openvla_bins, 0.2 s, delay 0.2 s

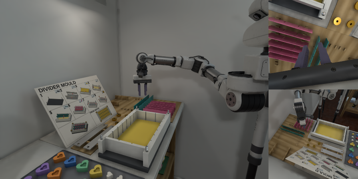R 53 27 942, 3 97 24, -100 5 -8, 26. Base. Camera 397, -3 -97 -24

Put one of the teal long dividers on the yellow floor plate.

133 125 148 128 153 136 54 128 128 128
